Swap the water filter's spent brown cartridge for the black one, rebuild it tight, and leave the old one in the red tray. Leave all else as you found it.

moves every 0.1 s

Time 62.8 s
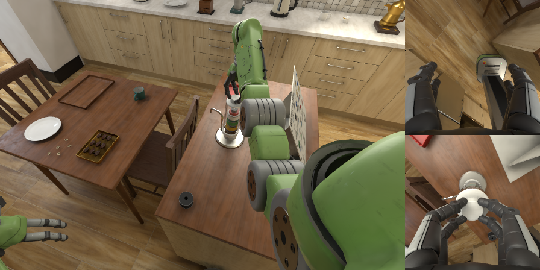C551 R535631411500600500563500423017t520484646i518517646m482518646r482481646e537587336 L388648278500600499588501547126t518574647i518426647m482426647r482574647e440611227 E472550

R500465497i502464479m502464480r502536479
R499462498i502464479m502464480r502536479
R498461498i502464479m502464480r502536479
R498463498i503464479m503464480r503536479
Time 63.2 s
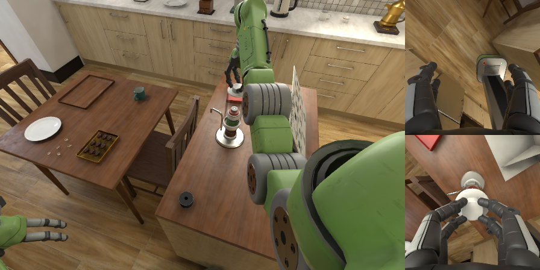C551 R535617411500600500563500423017t520484646i518517646m482518646r482481646e537576337 L388648278500600499588501547126t518574647i518426647m482426647r482574647e440612227 E472550

R499464498i503464479m503464480r503536479
R499463498i503464479m503464480r503536479
R499463497i503464479m503464480r503536479
R500463497i503464479m503464480r503536479
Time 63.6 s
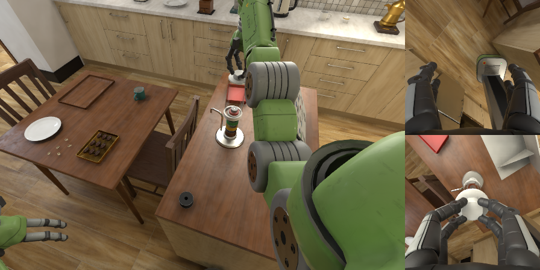C551 R535602411500600500563500423017t520484646i518517646m482518646r482481646e537563337 L388648278500600499588501547126t518574647i518426647m482426647r482574647e440612227 E472550

R500464498i503464479m503464480r503536479
R496469500i503464479m503464480r503536479
R489476502i503464479m503464480r503536479
R479484504i503464479m503464480r503536479
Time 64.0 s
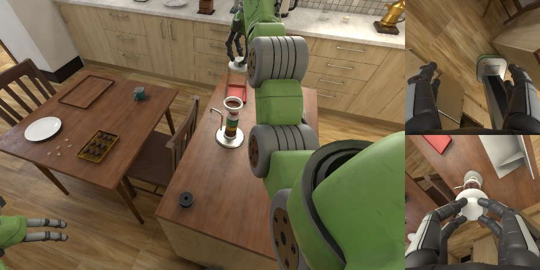C551 R533590412500600499563500423017t520484646i518517646m482518646r482481646e536552339 L388648278500600499588501547126t518574647i518426647m482426647r482574647e440612227 E472550

R469490505i503464479m503464480r503536479
R463502502i503464479m503464480r503536479
R462513496501499500500i503464479m503464480r503536479
R466523489i503464479m503464480r503536479
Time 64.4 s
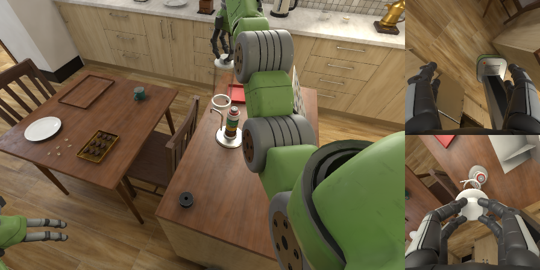C551 R519590414500600500564500423017t520484646i518517646m482518646r482481646e528552340 L388648278500600499588501547126t518574647i518426647m482426647r482574647e440612227 E472550

R470531483500499500500i503464479m503464480r503536479
R476538478500499500500t497523488i503464479m504464480r503537479
R480543475500499500500i504464479m504464480r504537479
R484545473i504464479m504464480r504537479
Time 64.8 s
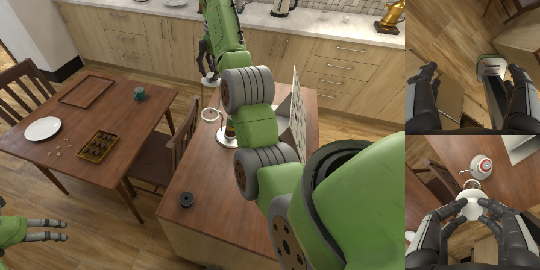C551 R508606406500600501565500424017t520484646i518517646m482518646r482481646e523569334 L388648277500600499588501547126t518574647i518426647m482426647r482574647e441611227 E472550

R487545471499499500500i504464479m504464480r504537479
R489546472499499500500i504464479m504464480r504537479e497538476
R489546475i504464479m504464480r504537479e498534478
R492543481499499500500i504464479m504464480r504537479e498530483 Le499500501
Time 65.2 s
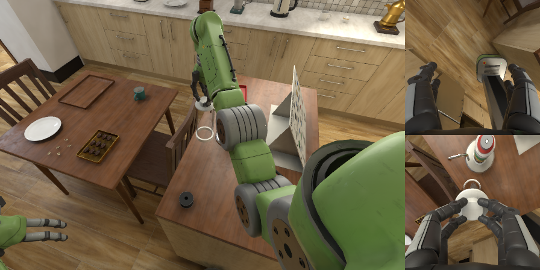C551 R503625395500600500565500424017t520484646i518517646m482518646r482481646e522586324 L388648278500600499588501547126t518574647i518426647m482426647r482574647e441611227 E472550

R494538487i504464479m504464480r504537479e499525489
R497529494i504464479m504464480r504537479e499520495 Le499499501
R499521498i504464479m504464480r504537479
R500513500i504464479m504464480r504537479
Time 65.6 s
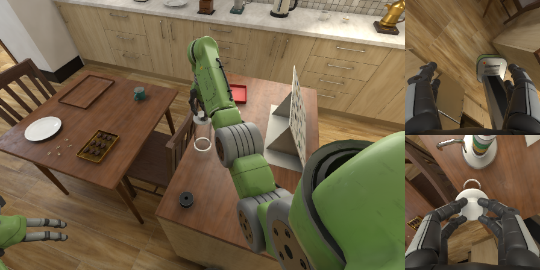C551 R501639392500600500566499425017t520484646i518517646m482518646r482481646e522596321 L388648278500600499588501547126t518574647i518426647m482426647r482574647e441611227 E472550

R501509499i504464479m504464480r504537479
R501506498i504464479m504464480r504537479
R501506498i504464479m504464480r504537479
R500503498i504464479m504464480r504537479
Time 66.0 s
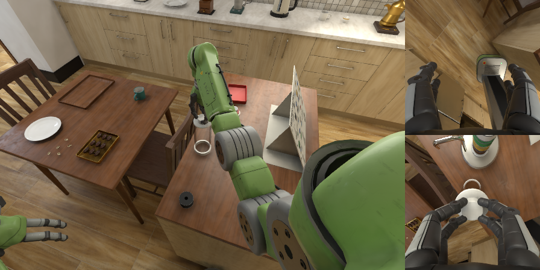C551 R501643392500600499566499425017t520484646i518517646m482518646r482481646e522598320 L388648278500600499588501547126t518574647i518426647m482426647r482574647e441611227 E472550

Ri505464479m505464480r504537479
Ri505464479m505464480r505537479
R501499499i505464479m505464480r505537479
Rt496523489i505464479m505464480r505537479
Ri505464479m505464480r505537479
R501499499i505464479m505464480r505537479
R502499499i505464479m505464480r505537479
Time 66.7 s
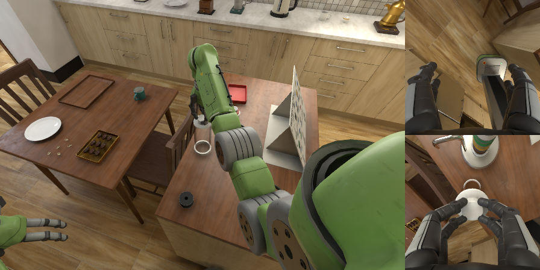C551 R501644392500600499566499425017t519484646i518517646m482518646r482481646e522599320 L388648278500600499588501547126t518574647i518426647m482426647r482574647e441611227 E472550

Ri505464478m505464479r505537478
Ri505464478m505464479r505537478
Ri505464478m505464479r505537478
Ri505464479m505464480r505537479
R500499498t498513495i503478491m503478491r503522491
Rt500501500i500498500m500498500r500502500
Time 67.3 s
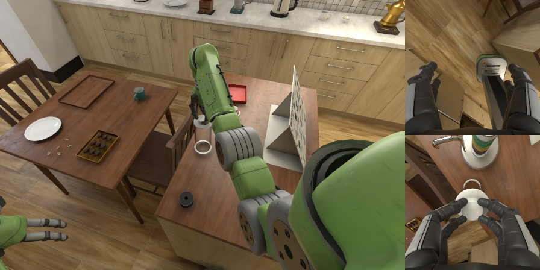C551 R501644393500600500566499425017t519484646i518517646m482518646r482481646e522599320 L388648278500600499588501547126t518574647i518426647m482426647r482574647e441611227 E472550

Rt500499500i500501500m500501500r500499500
R501499499t500499500i500501500m500501500r500499500
Rt499498499i500502499m500501499r500499499
Rt499498500i500502500m500502500r500498500
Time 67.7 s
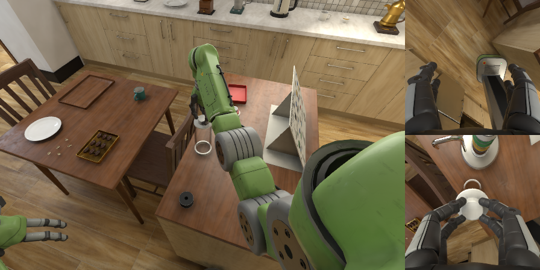C551 R501644393500600500566499425021t520482646i518519646m482521646r482478646e522599320 L388648278500600499588501547126t518574647i518426647m482426647r482574647e441611227 E472550

Rt499490500i500509500m500508500r500492500
Rt499485500i500514500m500513500r500487500
Rt499486500i500511500m500511500r500488500
Rt499494500i500505500m500505500r500496500
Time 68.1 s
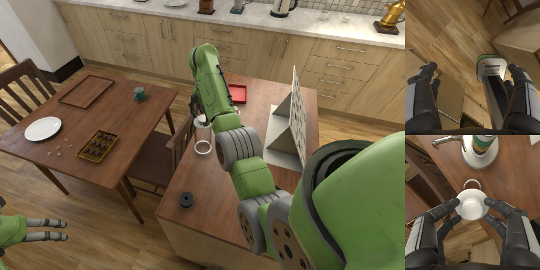C551 R501644393500600500566499425047t519468646i518531646m482531646r482467646e522599320 L388648278500600499588501547126t518574647i518426647m482426647r482574647e441611227 E472550

Rt500500501
hold
hold
Rr500501500
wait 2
R500489499
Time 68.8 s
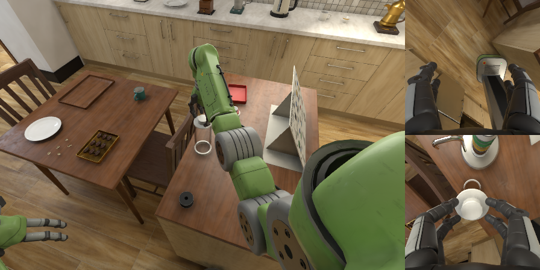C551 R501643393500600499566499425048t519468647i518532646m482532646r482468646e522599320 L388648278500600499588501547126t518574647i518426647m482426647r482574647e441611227 E472550

R499480500
R499477499500502500500
R501481498500505500500
R503484499500512500500
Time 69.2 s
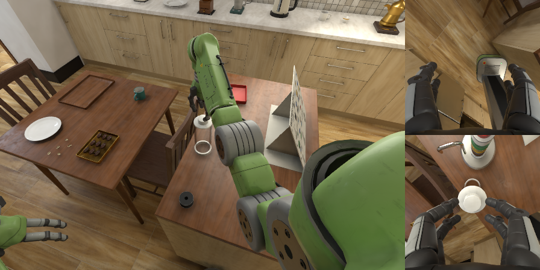C551 R501635393500600500562500421048t519468647i518532646m482532646r482468646e522594321 L388648278500600499588501547126t518574647i518426647m482426647r482574647e441611227 E472550

R505486501500519500500
R508487502500526501500e503490505
R510488502500530501500e504489504
R511490502500532501500e505491504
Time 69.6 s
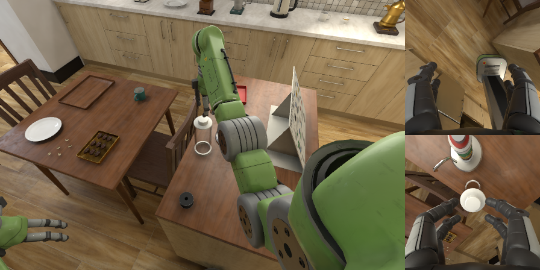C551 R504631394499600500527500404048t519468647i518532646m482532646r482468646e523591322 L388649278500600499588501547126t518574647i518426647m482426647r482574647e441612227 E472550

R512494503500533500500e505496505
R512495503500533500500e505496504 Le499501501
R511496502500533500500e505498504
R511497502500533501500e505499504
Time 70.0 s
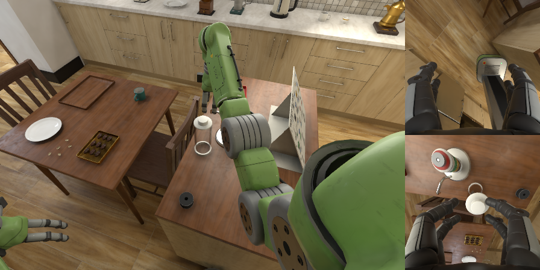C551 R509629395499600500479500402048t519468647i518532646m482532646r482468646e525590323 L388649278500600499588501547126t518574647i518426647m482426647r482574647e441612227 E472550

R512499503500533501500e505501504
R511499503500533500500e505499503
R510500502500533500500e504500503
R510499502501533500500e504500502
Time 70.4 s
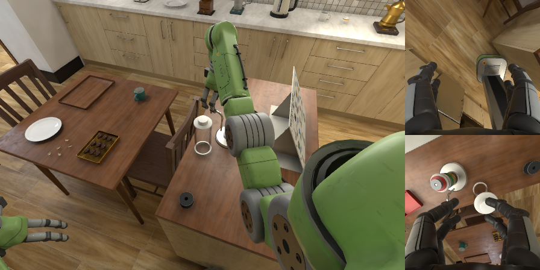C551 R513629397498600501436499423048t519468647i518532646m482532646r482468646e527589324 L388649278500600499588501547126t518574647i518426647m482426647r482574647e440612227 E472550

R509500502501533500500e504502502
R509500502501533500500e503504503
R509502502500533501500e503503502
R509501502501533501500e503502501
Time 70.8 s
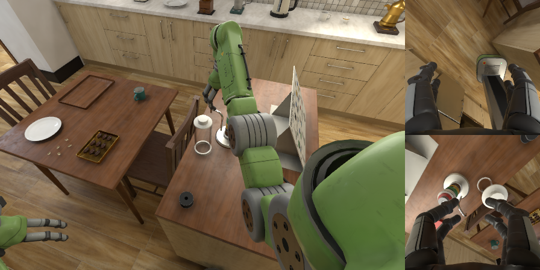C551 R517629399498600502408499462048t519468647i518532646m482532646r482468646e529590324 L388649278500600499588501547126t518574647i518426647m482426647r482574647e440612227 E472550

R509500502501533500500e502503502
R509501502501533500500e502503503
R509501502500533500500
R509501502500533500500
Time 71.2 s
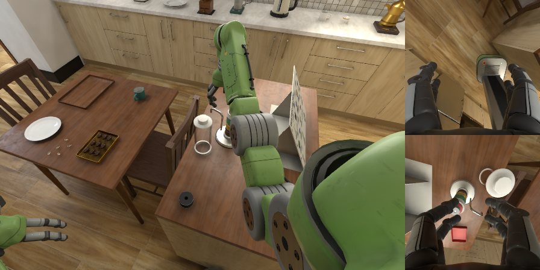C551 R521630400500600503400500510048t519468647i518532646m482532646r482468646e530591325 L388648278500600499588501547126t518574647i518426647m482426647r482574647e440611227 E472550

R509501503501532500500
R508502503501532499500e502502503
R508502503501533500500e501499503
R508502503501533500500e502501506
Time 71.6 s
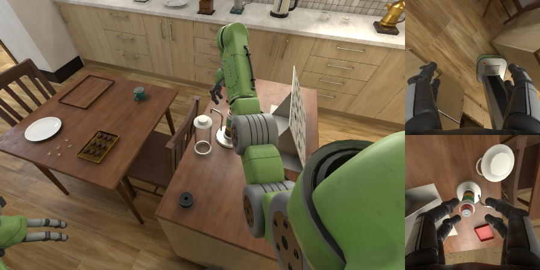C551 R524631402502600504416500555048t519468647i518532646m482532646r482468646e531592326 L388648278500600499588501547126t518574647i518426647m482426647r482574647e440612227 E472550

R509503503500533500500e502506507 Le499500501
R509502503500533499500e502504508
R509502503501533499500e502499505
R509503504501533499500
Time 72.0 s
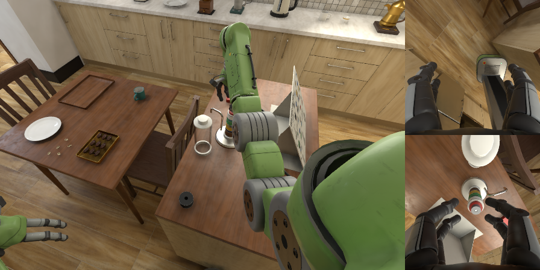C551 R528633404505600502451500587048t519468647i518532646m482532646r482468646e532593329 L388648278500600499588501547126t518574647i518426647m482426647r482574647e440612227 E472550

R510503504501533500500
R510502504501532500500
R510503504500533499500
R510503505500533499500
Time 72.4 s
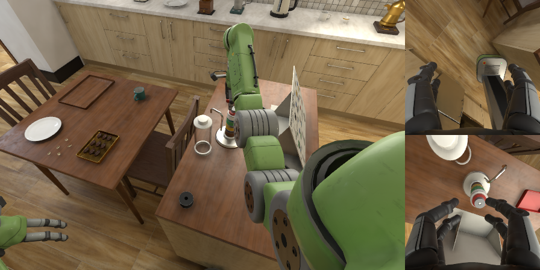C551 R532634407506600500498501600048t519468647i518532646m482532646r482468646e533594333 L388648278500600499588501547126t518574647i518426647m482426647r482574647e440612227 E472550

R511503506501532499500
R512504505501530500500
R512504505501528500500
R510503503500522500500
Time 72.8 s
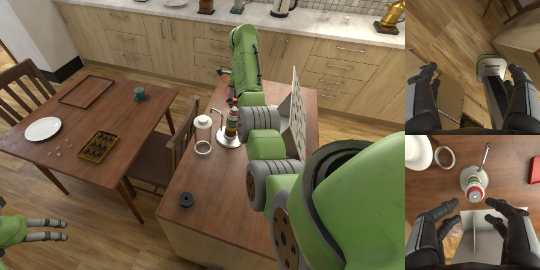C551 R537636410506600497539500592048t519468647i518532646m482532646r482468646e536595336 L388648278500600499588501547126t518574647i518426647m482426647r482574647e440612227 E472550

R507502502500515500500
R504500500
R501499498501502499500
hold
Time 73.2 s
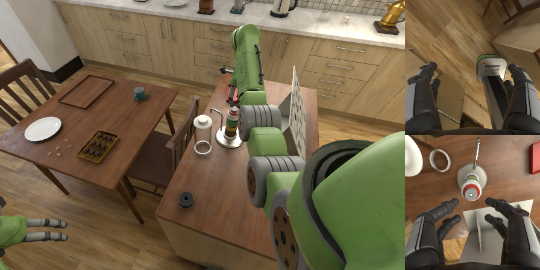C551 R538637410506600497548500588048t519468647i518532646m482532646r482468646e537595338 L388648278500600499588501547126t518574647i518426647m482426647r482574647e440612227 E472550

R499499498
hold
hold
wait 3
R499498497
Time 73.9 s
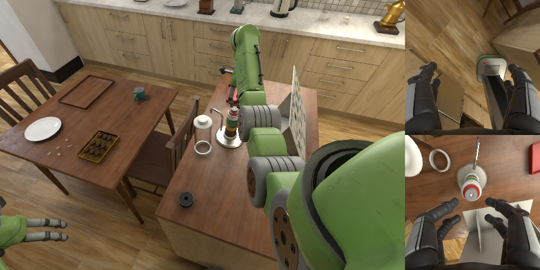C551 R538637410506600497548499588048t519468647i518532646m482532646r482468646e537595338 L388648278500600499588501547126t518574647i518426647m482426647r482574647e440612227 E472550

hold
hold
hold
R501508497t500505499i500496500m500496500r500504500
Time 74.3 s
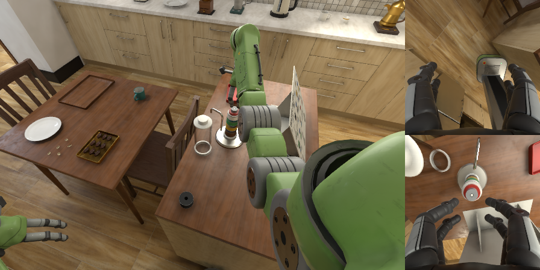C551 R538637410507600497548499588048t519468647i518531646m482532646r482468646e537595337 L388648278500600499588501547126t518574647i518426647m482426647r482574647e440612227 E472550

R503517497
R502521497t500502499i500499500m500499500r500501500
R500518497t500507498i500490498m500490498r500510498
R500515497t500501500i500499500m500498500r500502500
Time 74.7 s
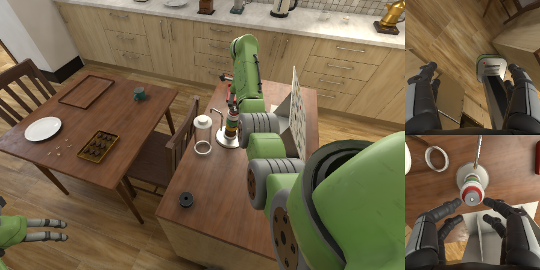C551 R539646409506600497548500588034t519475645i518525645m482526646r482475646e537600336 L388648278500600499588501547126t518574647i518426647m482426647r482574647e440612227 E472550

R501511498t500504500i500494499m500493499r500507499
Rt500497501i500503501m500503501r500497501
R500500498
hold
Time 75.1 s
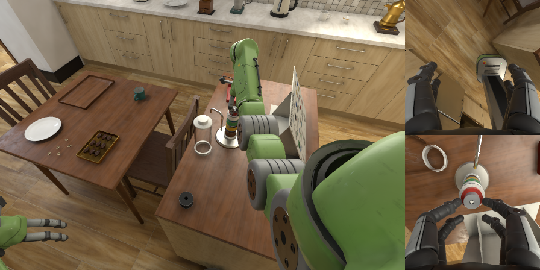C551 R539648409506600497548500588037t519473646i518526646m482527646r482474646e537602336 L388648278500600499588501547126t518574647i518426647m482426647r482574647e440612227 E472550

hold
Rt500502500i500498500m500498500r500502500
Rt500508500i500492500m500492500r500508500
Rt500511500i500489500m500489500r500511500
Rt500511500i500489500m500489500r500511500
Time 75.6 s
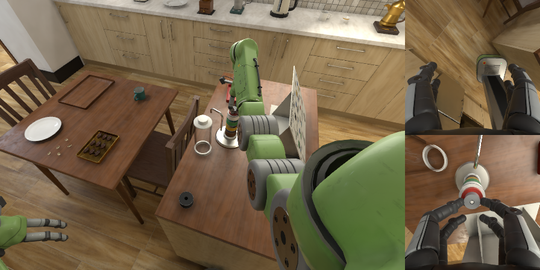C551 R539648409506600497548499588026t519479647i518521647m482519646r482481646e537602336 L388648278500600499588501547126t518574647i518426647m482426647r482574647e440612227 E472550

Rt500503498i500495498m500495498r500505498
Rt500512494i500482492m500485493r500515493
Rt500521490i500469484m500475486r500525486
Rt500522490i500467483m500476487r500524487
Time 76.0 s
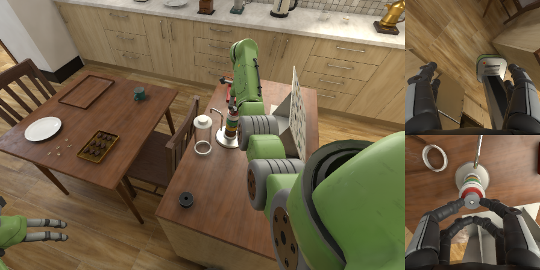C551 R539648409507600497548500588024t519480646i518519646m482506640r482495641e537602336 L388648278500600499588501547126t518574647i518426647m482426647r482574647e440612227 E472550

Rt500525489i500465483m500481490r500519490
hold
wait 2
R501498501500484500500
R501498503500467500500
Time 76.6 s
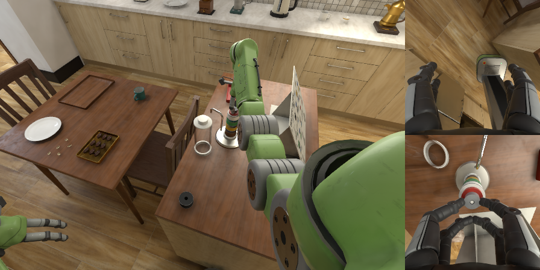C551 R539648410507600498534500594023t519480646i518519646m482505641r482495641e537602336 L388648278500600499588501547126t518574647i518426647m482426647r482574647e440612227 E472550

R501498504500460500500
R500498504500462501500
R499498502500475501500
R499498500
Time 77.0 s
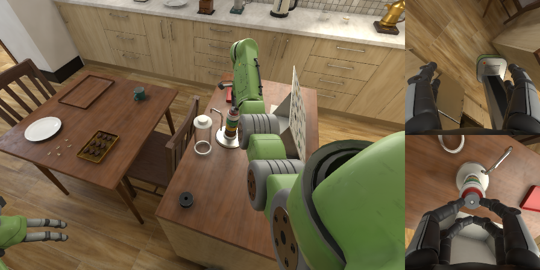C551 R539648412507600500491500600023t519480646i518519646m482505641r482495641e537601336 L388648278500600499588501547126t518574647i518426647m482426647r482574647e440612227 E472550

hold
hold
R498498501500477500500t499521492i500471487m500487494r500513494
R497498504500454500500t499518494i500475490m500491496r500509496e499494499
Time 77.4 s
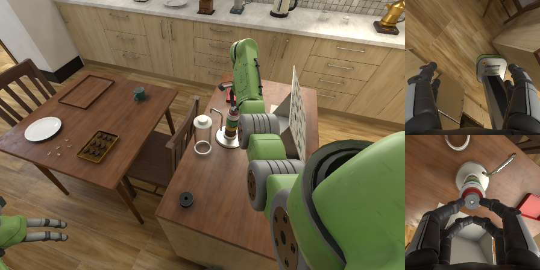C551 R539648413506600502469500595023t519480646i518520646m482506641r482495641e537601336 L388648278500600499588501547126t518574647i518426647m482426647r482574647e440612227 E472550

R496499505500445500500t499515494i500478491m500494497r500506497
R495499504501444500500t500514495i500480492m500495498r500505498
R493499502501444500500t500513496i500481493m500497499r500503499
R492499501500444500500t500512496i500482494m500498499r500502499
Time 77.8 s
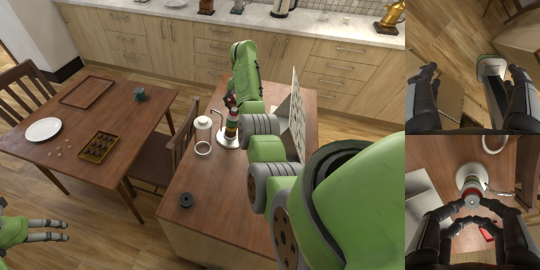C551 R537649415503600507410500543024t518480647i518520646m482506642r482494642e537600335 L388649278500600499588501547126t518574647i518426647m482426647r482574647e440612227 E472550

R492499500500444500500t500511496i500483494m500498499r500502499
R492499498500443500500i500484494m500499499r500501499
R492500496500443500500m500499500r500501500
R493500495500444500500t500510497i500485495
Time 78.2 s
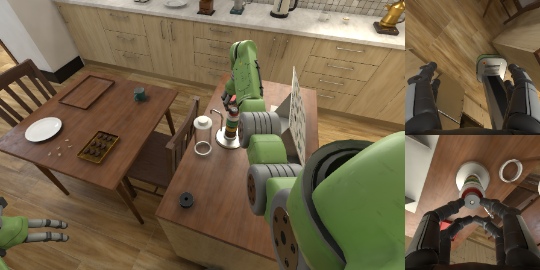C551 R533649415497600506407500463024t518480647i518520646m482507642r482493642e537598335 L388649278500600499588501547126t518574647i518426647m482426647r482574647e441612227 E472550

R493500493500444500500m500499500r500501500
R494500492500443500500
R496500491500444500500
R498500490500444500500
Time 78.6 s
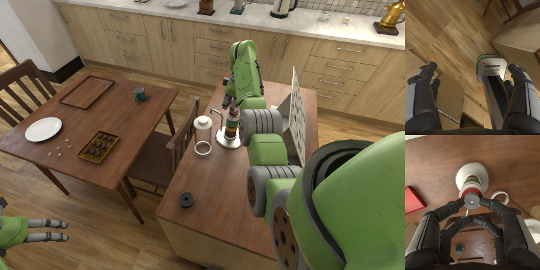C551 R531649413494600503464500407024t518479647i518520646m482507643r482493643e537595334 L388649278500600499588501547126t518574647i518426647m482426647r482574647e441612227 E472550

R499499490500444500500i500486495
R500499490500443500500
R502499491500443500500e500492503
R504498491500443500500e500498503
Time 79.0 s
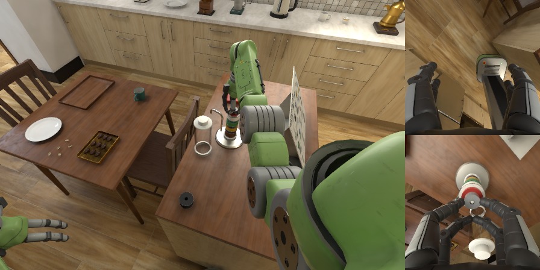C551 R531649410494600497544500410024t518480647i518520646m482507643r482493643e537592334 L388649278500600499588501547126t518574647i518426647m482426647r482574647e441612227 E472550

R506499492500444500500e500497502 Le499501501
R506499493500444500500e500497503
R507499495500443500500e500499503
R508499496500443500500e499498502 Le499502501
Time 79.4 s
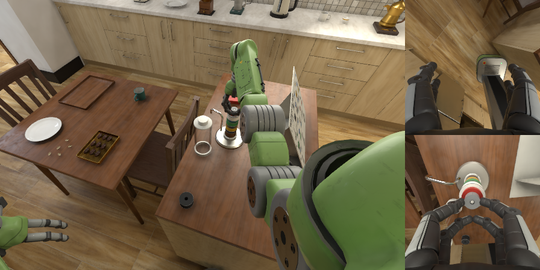C550 R534649408498600493596500471024t518480647i518520646m482507643r482493643e537591334 L388649278500600499588501547126t518574647i518426647m482426647r482574647e440612227 E472550

R509499497500443500500e499498502
R508499499500447500500
R505499499500466500500
hold
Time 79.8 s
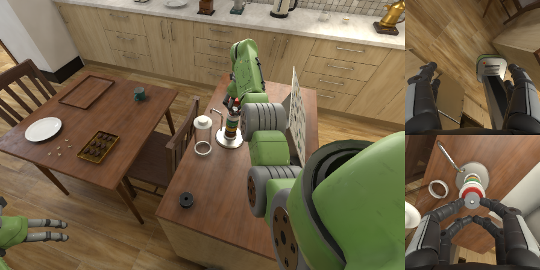C551 R537648407502600493595500531024t518480647i518520646m482507643r482493643e537590334 L388649278500600499588501547126t518574647i518426647m482426647r482574647e440613227 E472550

R500499498500498500500
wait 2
R500499498t500508498i499489497m500499500r500500499
R500499498500501499500t500503499i500496499m500499500r500501500
Rt500499500i500501500m500501500r500499500
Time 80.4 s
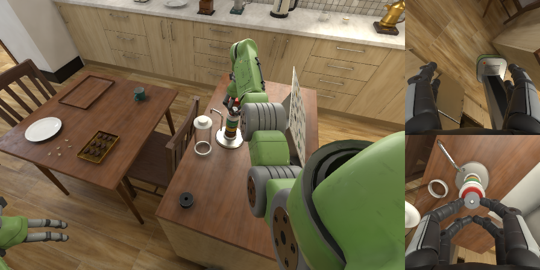C551 R537648407503600493595500531026t519479647i518521647m482507643r482493643e537590334 L388649278500600499588501547126t518574647i518426647m482426647r482574647e440613227 E472550

R500500498500501500500t500499500i500501500m500502500r500499500
R500500498500502500500t500498500i500502500m500503500r500498500
Rt500498500i500502500m500503500r500497500
R500499498501501500500t500494499i500505499m500509501r500491501
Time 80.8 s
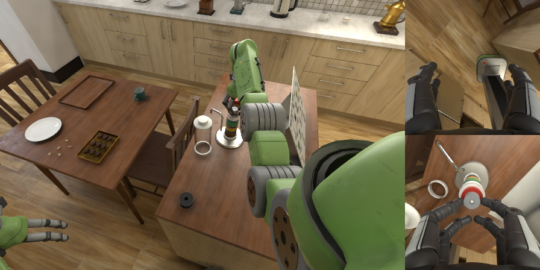C551 R537649407503600493596500529031t519476647i518523647m482510643r482490643e537590334 L388649278500600499588501547126t518574647i518426647m482426647r482574647e440613227 E472550

R499498498501505500500t500492500i500508500m500516503r500483503
R496498497500523500500t500495500i500506500m500516503r500484503
R493499498500542500500i500503500m500512502r500488502
R492500499500551500500r500493501
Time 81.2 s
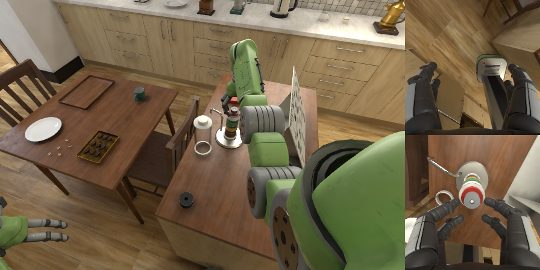C551 R535649407500600493599499488043t519470647i518529646m482527646r482474646e537592334 L388649278500600499588501547126t518574647i518426647m482426647r482574647e440613227 E472550

R493500501500553500500m500503501r500496501
R493499502500554500500m500502501
R494499503500554500500
R495500504500554500500
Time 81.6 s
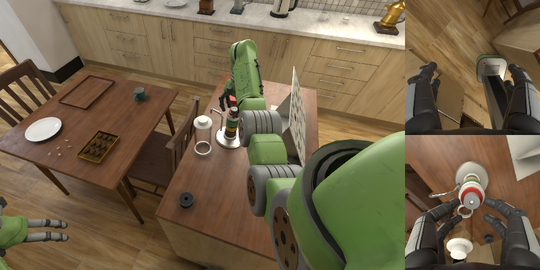C551 R532649409495600495562499422043t519470647i518529646m482529647r482471646e537597335 L388649278500600499588501547126t518574647i518426647m482426647r482574647e440613227 E472550

R496500505501553500500
R498499506501554500500
R499498506500554500500
R501498506500554500500
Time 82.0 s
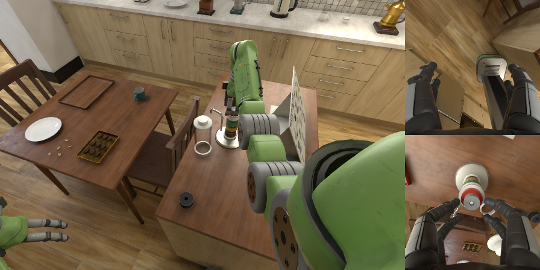C551 R531649412493600500488499401043t519470647i518529646m482529647r482471646e537600335 L388649278500600499588501547126t518574647i518426647m482426647r482574647e440613227 E472550

R502498506500554500500
R503498506501554500500
R504499504501554500500
R505499503500554500500
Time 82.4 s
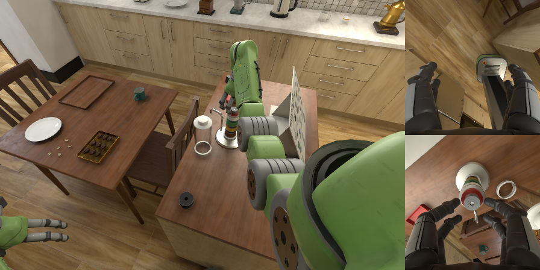C551 R533649414496600505421500438043t519470647i518529646m482529647r482471646e537603336 L388649278500600499588501547126t518574647i518426647m482426647r482574647e440613227 E472550

R506498502500553500500
R507498501500554500500
R508500499500554500500
R508499498500553500500
